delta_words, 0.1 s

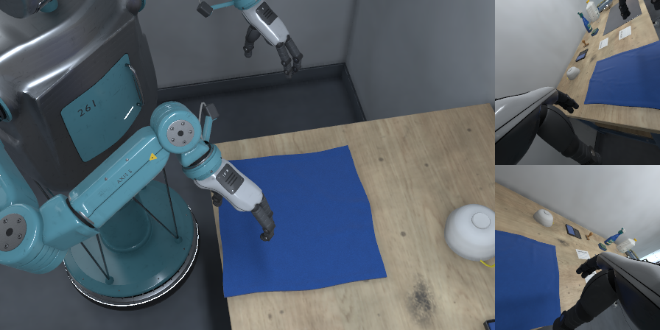R -28 852 464, 0 100 0, 83 0 -56, 90, tips 15 -6 124, 21 99 126, 4 100 125. L 27 858 836, 0 100 0, -83 0 55, 90, tips 15 6 124, 21 -99 126, 4 -100 125. Camera 1041, -2 83 56, 100 2 0

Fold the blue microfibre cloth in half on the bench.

R left 3 down 13 near 13 ccw 6 close 20t500512500i500489500m500488500 L left 17 down 7 near 26 ccw 5 close 21t500488500i500512500m500512500
